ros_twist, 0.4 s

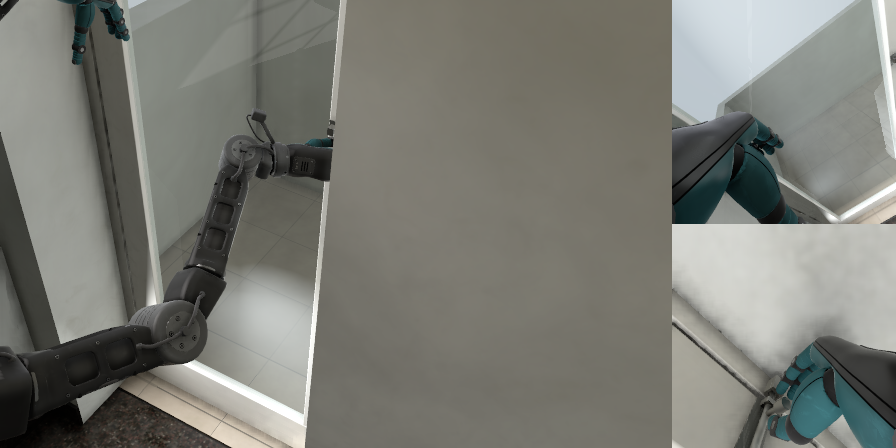R 832 -410 1252, 97 -17 -18, -17 -99 4, 27, tips 15 27 124, 21 68 125, 4 70 125, -12 69 122. L 637 8 1419, 0 0 -100, -100 0 0, 96, tips 15 12 123, 21 -106 124, 4 -106 125, -13 -107 122. Base. Camera -198 -850 2004, 70 30 -65, 46 -88 8

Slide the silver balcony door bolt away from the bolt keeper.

right_twist: {linear: {x: 0.005, y: -0.002, z: -0.002}, angular: {x: 0.00, y: 0.00, z: 0.00}}
right_gripper: {position: 0.014}
right_thumb: {thumb_x: 0.002, thumb_y: 0.016, thumb_z: -0.003}
right_index: {index_x: 0.000, index_y: -0.013, index_z: -0.002}
right_middle: {middle_x: 0.000, middle_y: -0.006, middle_z: -0.002}
right_ring: {ring_x: 0.000, ring_y: -0.006, ring_z: 0.000}
left_twist: {linear: {x: 0.000, y: 0.000, z: 0.000}, angular: {x: 0.00, y: 0.00, z: 0.00}}
left_gripper: {position: 0.096}
left_thumb: {thumb_x: 0.000, thumb_y: 0.000, thumb_z: 0.000}
left_index: {index_x: 0.000, index_y: 0.000, index_z: 0.000}
left_middle: {middle_x: 0.000, middle_y: 0.000, middle_z: 0.000}
left_ring: {ring_x: 0.000, ring_y: 0.000, ring_z: 0.000}
cmd_vel: {linear: {x: 0.000, y: 0.000}, angular: {z: 0.000}}
